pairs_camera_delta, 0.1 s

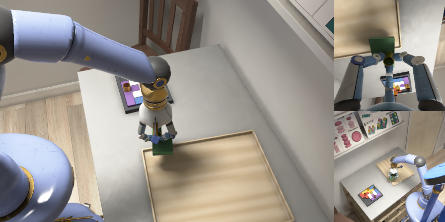R -29 68 882, -1 61 79, -87 -39 29, 19, tips 0 -19 144, 15 8 144, -14 8 144. Base. Camera 864, 1 -61 -79

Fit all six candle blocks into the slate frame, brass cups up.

position x=-11 y=-30 z=+16 rotation rx=-0.1 ry=+3.4 rz=+5.3 grip=-15 thumb thumb_x=+0 thumb_y=+11 thumb_z=-5 index index_x=-13 index_y=-8 index_z=-7 middle middle_x=+13 middle_y=-7 middle_z=-7
